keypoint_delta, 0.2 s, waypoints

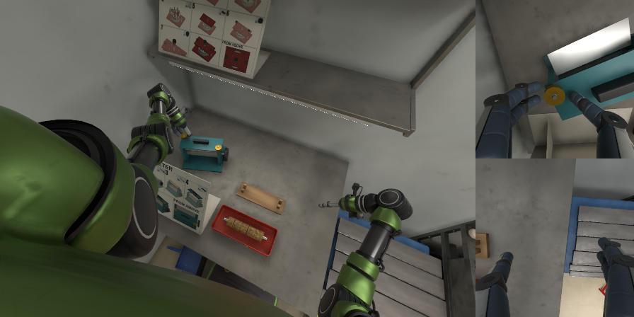R 427 805 260, 8 98 16, 96 -3 -27, 126, tips 0 -75 146, 12 74 147, -12 74 147. L -279 787 645, 0 100 0, 81 0 -58, 42, tips 0 30 145, 12 -29 147, -12 -29 146. Base. Head 26 57. Camera 1808, 0 84 54, 100 0 0

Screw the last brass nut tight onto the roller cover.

R500500500 L499500501511500508491500492t500501500i500500500m500500500 B500500500 E499500
